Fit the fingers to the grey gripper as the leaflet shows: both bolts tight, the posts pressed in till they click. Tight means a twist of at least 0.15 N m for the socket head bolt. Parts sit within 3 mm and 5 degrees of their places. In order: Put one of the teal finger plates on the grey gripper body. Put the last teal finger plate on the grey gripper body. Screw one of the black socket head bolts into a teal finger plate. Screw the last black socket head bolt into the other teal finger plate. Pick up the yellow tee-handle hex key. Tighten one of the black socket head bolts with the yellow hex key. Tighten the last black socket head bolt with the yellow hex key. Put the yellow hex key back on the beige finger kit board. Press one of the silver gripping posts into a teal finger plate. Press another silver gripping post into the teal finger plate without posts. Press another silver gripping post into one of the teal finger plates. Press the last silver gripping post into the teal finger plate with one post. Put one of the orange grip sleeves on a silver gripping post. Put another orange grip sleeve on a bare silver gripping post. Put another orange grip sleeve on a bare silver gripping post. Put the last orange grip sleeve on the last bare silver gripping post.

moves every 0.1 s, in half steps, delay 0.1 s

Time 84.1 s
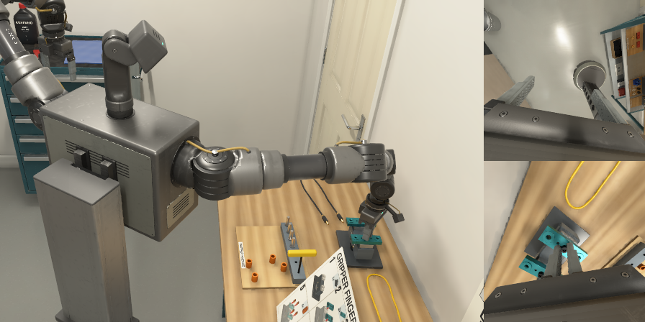C535 R618775543500600500437499422012e586673501 L354693640500600500587500451110e326605585

R500500500500562500500
R500500500500594498500
R500500500500610498500
R500500500500618500500
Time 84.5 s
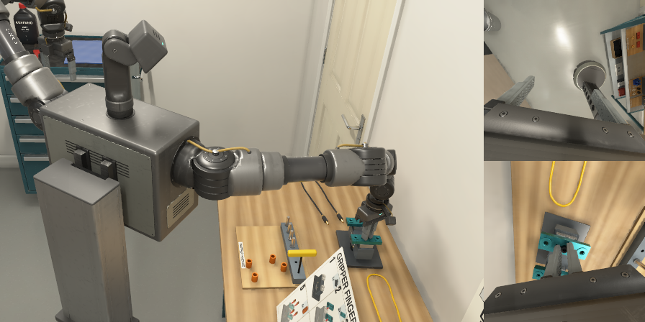C535 R618775543500600500409500459012e586675500 L354693640500600500587500451110e326605585

R500500500502622500500
R500500500500624500500
R500500500500624500500
R500500500500622500500
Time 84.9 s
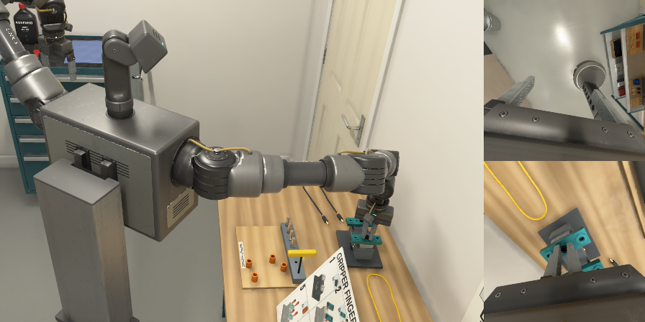C535 R618775543499600500408499539012e586679498 L354693640500600500587500451110e326605585

R500500500500624498500
R500500500500624500500
R500500500500624500500
R500500500500624500500e500510498
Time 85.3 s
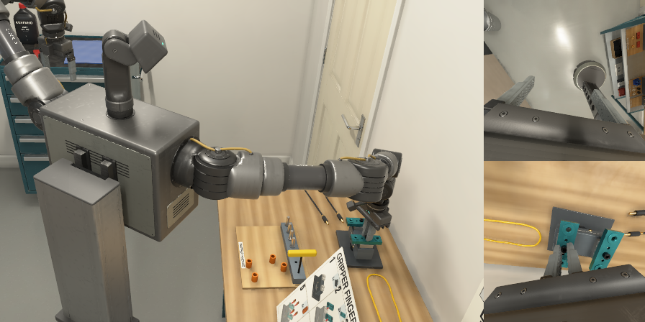C535 R618775543500600500468499595012e586683497 L354693640500600500587500451110e326605585

R500500500498624500500
R500500500498624500500
R500500500500622500500e500504500
R500500500500624500500
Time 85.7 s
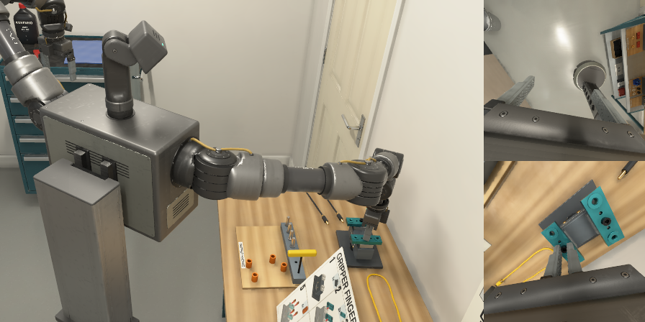C535 R618775543500600500550500587012e586685497 L354693640500600500587500451110e326605585

R500500500500622500500e500496500
R500500500500624500500
R500500500500624500500e501496502
R500500500500624500500
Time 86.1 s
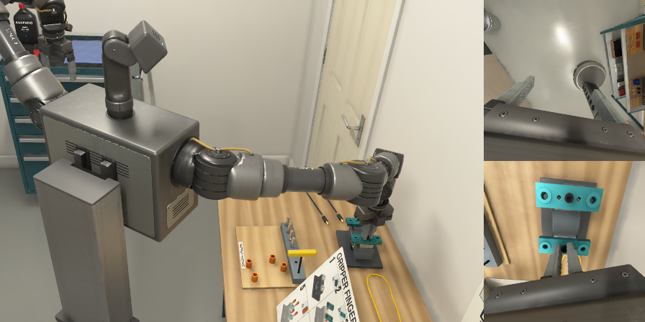C535 R618775543500600500598500521012e586685497 L354693640500600500587500451110e326605585

R500500500500624500500e501496502
R500500500500622500500
R500500500500622500500e501498502
R500500500500624500500
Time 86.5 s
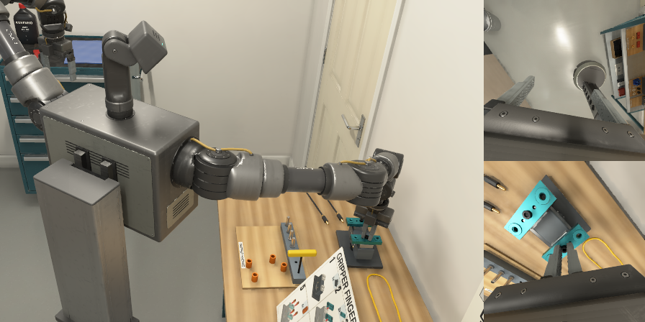C535 R618775543500600500581500441012e586685497 L354693640500600500587500451110e326605585

R500500500500622500500
R498500500500608500500
R498500500500586500500
R498500500500552500500
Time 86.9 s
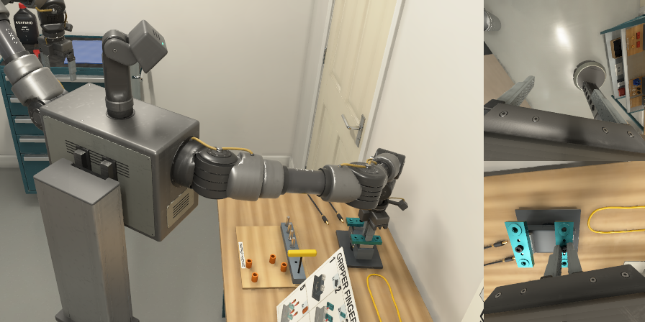C535 R618775543500600500515500401012e586687496 L354693640500600500587500451110e326605585

hold
hold
hold
R498500500500498502514
R498500500500498502507
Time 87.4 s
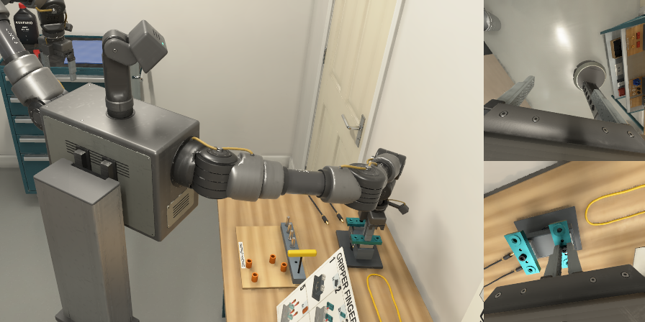C535 R618775543500600500500500400012e586688496 L354693640500600500587500451110e326605585

R500500500500500500500
hold
hold
R500500500
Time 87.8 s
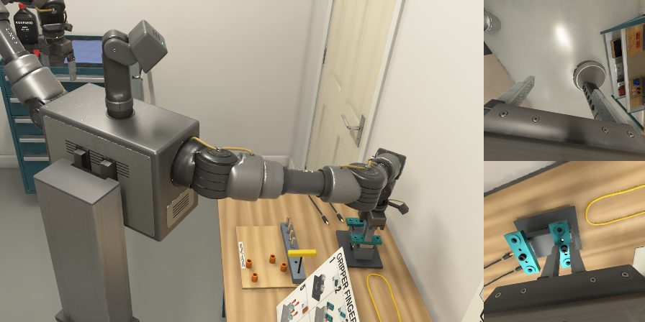C535 R618776543500600500500500400019e586688496 L354693640500600500587500451110e326605585

R500500500500494500500
R500500500500470500500e501490502
R498498501500438500500
R498498500500408500500e503474503
R500498500500390500500
